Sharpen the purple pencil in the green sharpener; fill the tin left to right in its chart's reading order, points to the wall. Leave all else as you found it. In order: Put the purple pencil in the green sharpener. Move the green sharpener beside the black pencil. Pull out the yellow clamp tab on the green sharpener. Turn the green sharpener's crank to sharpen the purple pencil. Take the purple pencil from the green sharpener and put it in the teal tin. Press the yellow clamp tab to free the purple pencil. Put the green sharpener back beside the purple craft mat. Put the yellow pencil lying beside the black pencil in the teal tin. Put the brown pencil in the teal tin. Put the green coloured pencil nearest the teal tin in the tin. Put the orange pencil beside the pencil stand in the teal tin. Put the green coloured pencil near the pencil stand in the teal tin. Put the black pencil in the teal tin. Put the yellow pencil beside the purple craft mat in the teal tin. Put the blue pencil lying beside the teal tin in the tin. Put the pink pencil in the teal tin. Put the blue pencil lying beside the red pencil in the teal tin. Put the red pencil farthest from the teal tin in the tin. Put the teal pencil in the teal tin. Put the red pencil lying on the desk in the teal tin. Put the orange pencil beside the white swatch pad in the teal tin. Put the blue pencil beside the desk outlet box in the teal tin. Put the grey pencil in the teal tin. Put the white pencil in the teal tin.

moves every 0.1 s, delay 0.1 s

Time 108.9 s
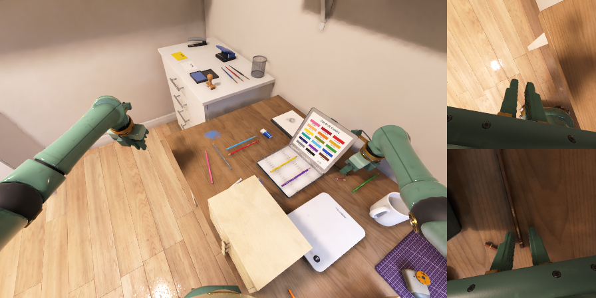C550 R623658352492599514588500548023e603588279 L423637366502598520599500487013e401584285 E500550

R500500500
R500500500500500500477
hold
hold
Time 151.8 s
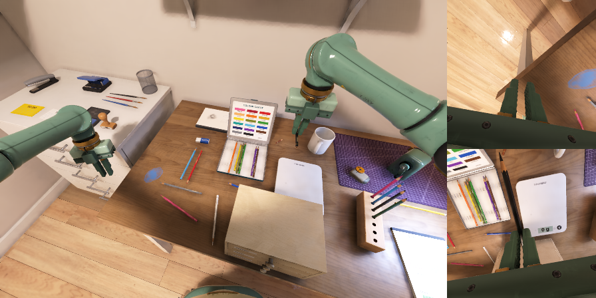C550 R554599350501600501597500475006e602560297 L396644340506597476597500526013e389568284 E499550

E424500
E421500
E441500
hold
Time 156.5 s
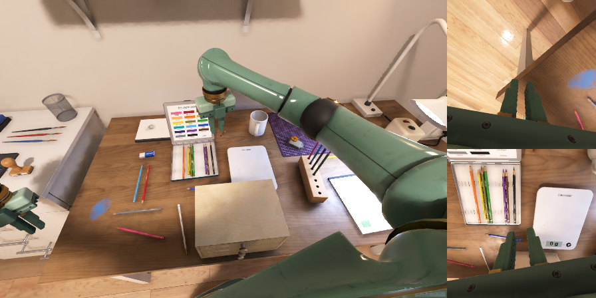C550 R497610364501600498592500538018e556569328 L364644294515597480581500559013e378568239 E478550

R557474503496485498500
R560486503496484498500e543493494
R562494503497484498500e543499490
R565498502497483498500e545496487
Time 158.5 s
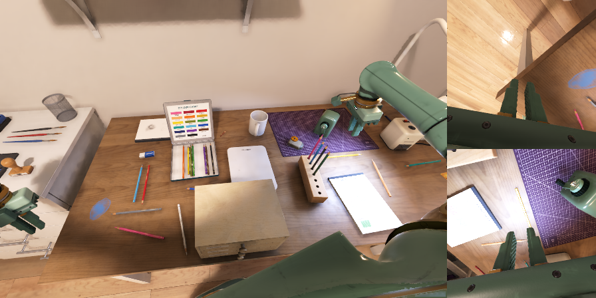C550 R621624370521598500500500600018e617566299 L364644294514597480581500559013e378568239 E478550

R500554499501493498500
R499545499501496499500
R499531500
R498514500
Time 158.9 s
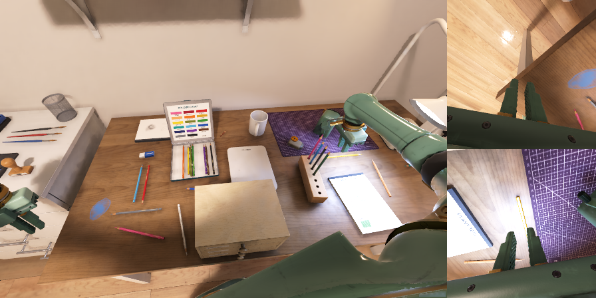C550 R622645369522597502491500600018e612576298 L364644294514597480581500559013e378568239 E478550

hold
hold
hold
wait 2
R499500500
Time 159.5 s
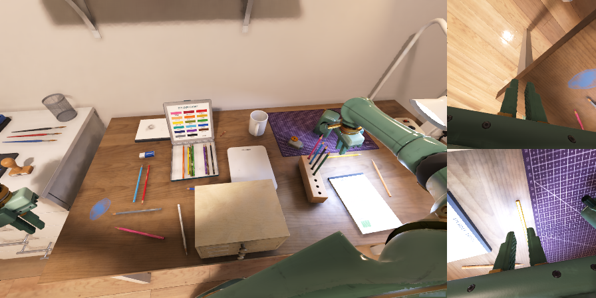C550 R621647369523597503491499600018e611578298 L364644294514597480581500559013e378568239 E478550

hold
R499500500
hold
hold
R500511502
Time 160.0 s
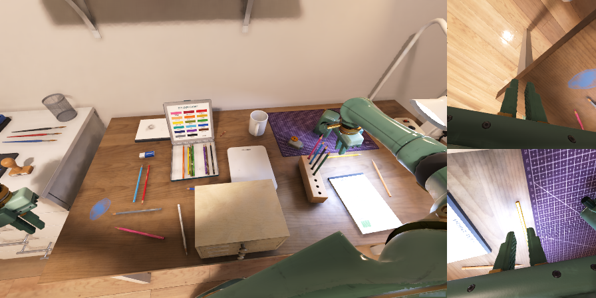C550 R621647370523597503491499600018e611578298 L364644294514597480581500559013e378568239 E478550

R500522503500499499500
R501525503
R501521502
R500513500
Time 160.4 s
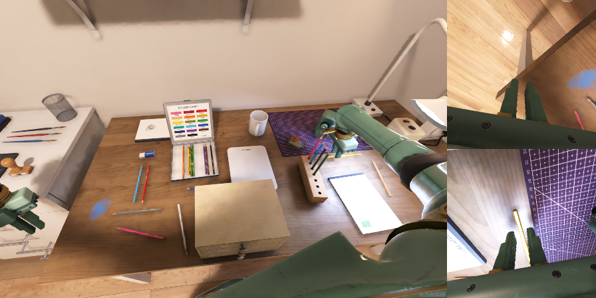C550 R621656371523597502490500600018e606582300 L364644294514597480581500559013e378568239 E478550

R500506499
hold
hold
R500500500500500500482
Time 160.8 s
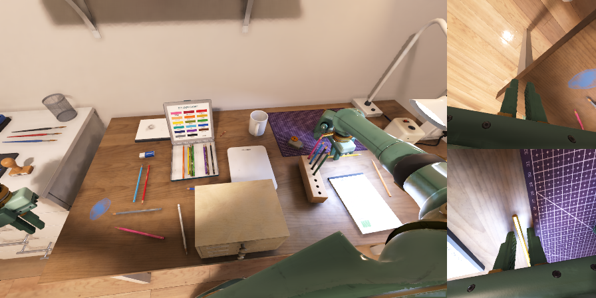C550 R621658371523597503490500600018e604583301 L364644294514597480581500559013e378568239 E478550

hold
hold
hold
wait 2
R500481500500499501500
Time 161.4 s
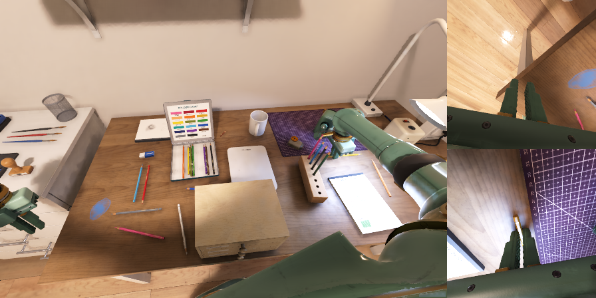C550 R621658371523597503490500600006e604583301 L364644294514597480581500559013e378568239 E478550

R499460501500497501500
R496446501500494500500
R491441502500492500500
R480442504499490500500
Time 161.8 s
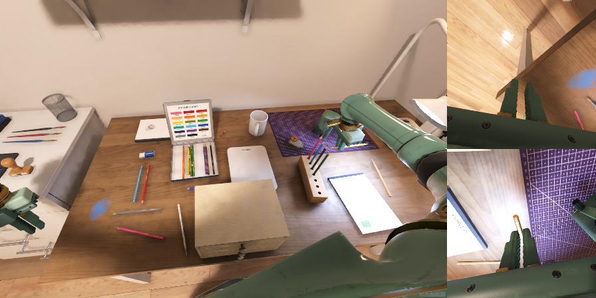C550 R620641372523597505484499599006e611577299 L364644294514597480581500559013e378568239 E478550

R469449506499488500500
R457460509499487500500
R448471512499487501500
R442484513499485501500
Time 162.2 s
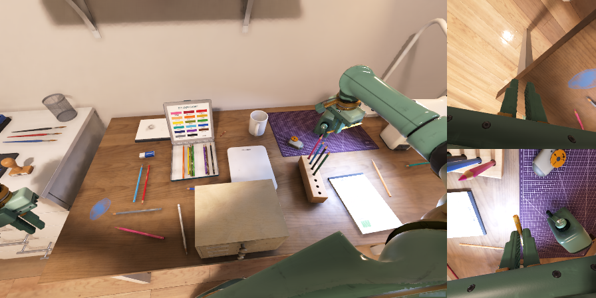C550 R604621375522597508466499594006e613570301 L364644294514597480581500559013e378568239 E478550

R438493513500484500500
R437498513501484500500
R438499513501484500500
R438499511500483500500
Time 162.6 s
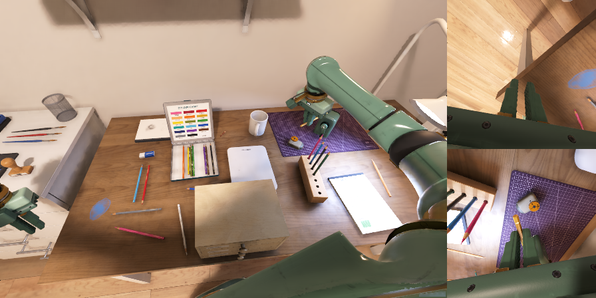C550 R578618381519597513445500583006e601575310 L364644294514597480581500559013e378568239 E478550

R437498508500482501500
R436498505500482501500e462510513
R436499500500482500500
R436500496501482500500
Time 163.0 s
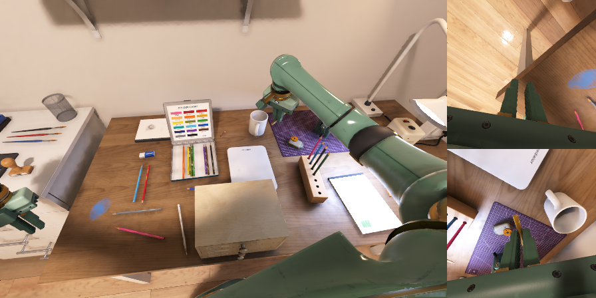C550 R550618384515597517425500566006e585579317 L364644294514597480581500559013e378568239 E478550

R437500492501482501500
R438500487500483501500
R438499483500483500500
R439499478500483500500
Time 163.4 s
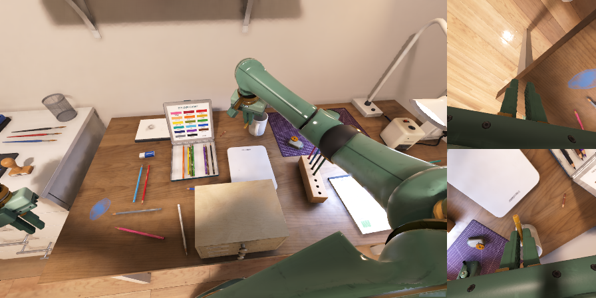C550 R522618380510597521410500543006e569581321 L364644294514597480581500559013e378568239 E478550

R440499474500483501500
R441500472500484501500e464506496
R442500473500485500500
R442502474500485500500
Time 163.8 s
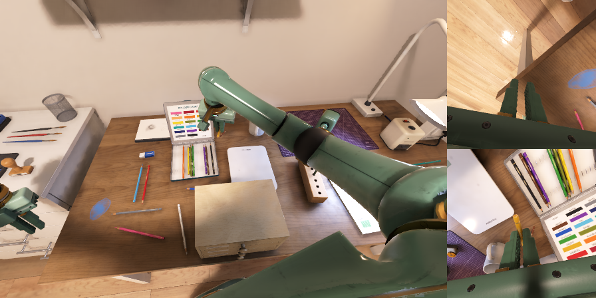C550 R496618370504597523402500519006e554583321 L364644294514597480581500559013e378568239 E478550

R444507475500486501500
R448520478500487501500
R453534481500488501500
R465545486500490501500
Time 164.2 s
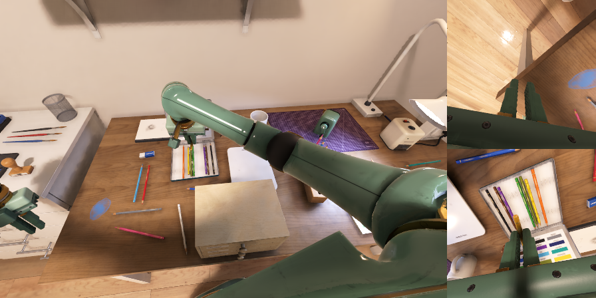C550 R471624360500597523400500498006e537584318 L364644294514597480581500559013e378568239 E478550

R479551491501492501500
R491548495501494501500
R499537498
R502521499500499501500
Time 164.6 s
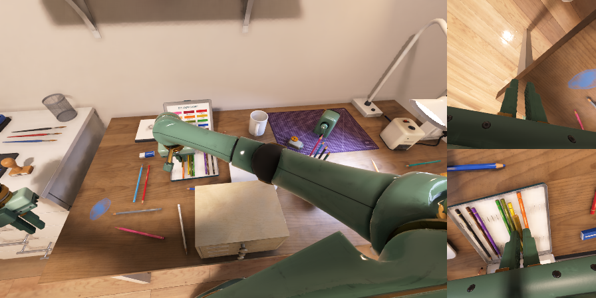C550 R463645356497597523401500487006e529587312 L364644294514597480581500559013e378568239 E478550

hold
hold
hold
hold
hold
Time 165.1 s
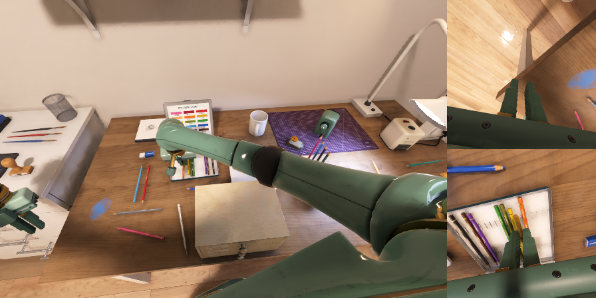C550 R463648356497597523401500487006e529588311 L364644294514597480581500559013e378568239 E478550

R501500500
hold
hold
R501499499
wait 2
R501507499
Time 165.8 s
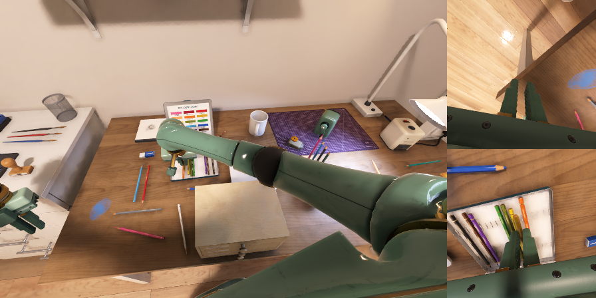C550 R464648356497597523401500487006e529588311 L364644294514597480581500559013e378568239 E478550

R501514499
R501515499
R501513499
R501509499
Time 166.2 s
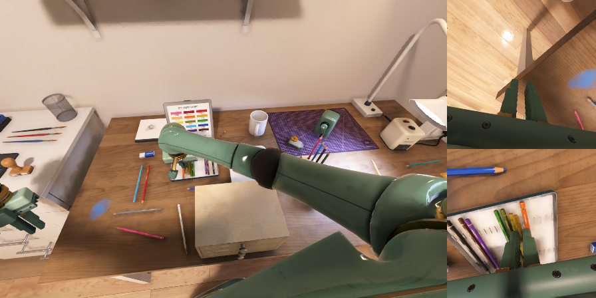C550 R464653356497597522401500487006e528589310 L364644294514597480581500559013e378568239 E478550

R500504499500500500515
R500500500500500500506
R500499500
hold
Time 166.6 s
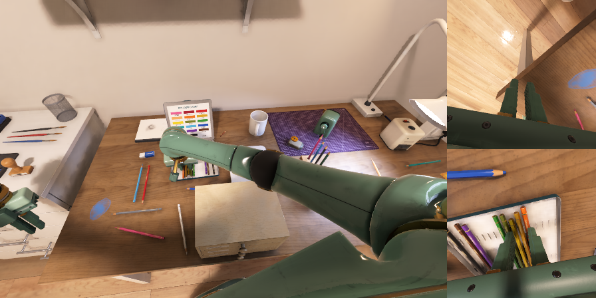C550 R464656356497597522401500487013e528589309 L364644294514597480581500559013e378568239 E478550

hold
hold
R503484501500503500500
R508469503500506500500
R518468509498513500500
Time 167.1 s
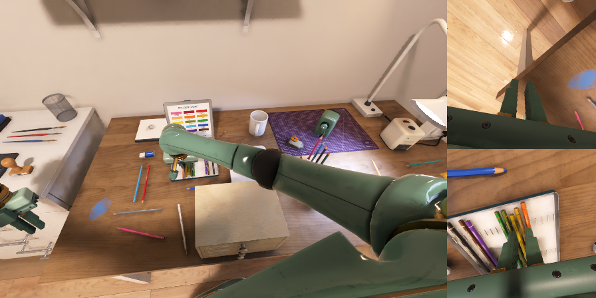C550 R465651356497597523400500490012e529589310 L364644294514597480581500559013e378568239 E478550

R528474514497520500514
R534483518496525500500
R536491519496527500500
R534496518496529501500
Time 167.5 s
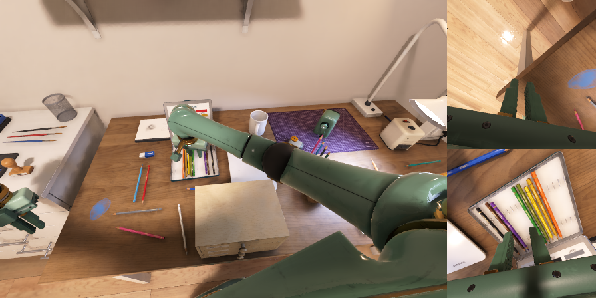C550 R477641362503598518402499521026e535588314 L364644294514597480581500559013e378568239 E478550

R533499516496530501500
R533500511496530501500
R532500505497530502500
R527500492497530503500
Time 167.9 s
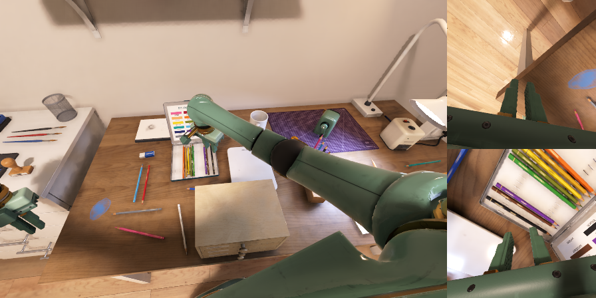C550 R491641368507599510422499562026e541588316 L364644294514597480581500559013e378568239 E478550

R521500479497530503500
R511500468497529503500
R501500462498529503500
R495501461498529503500
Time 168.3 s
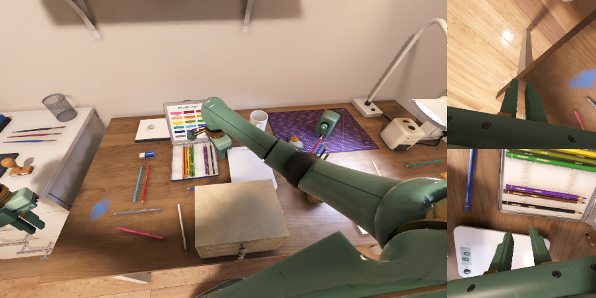C550 R498641357504600503457499590026e549595312 L364644294514597480581500559013e378568239 E478550

R491501460498527503500
R490503458498524503500
R491507458499521503500
R493514466499514502500
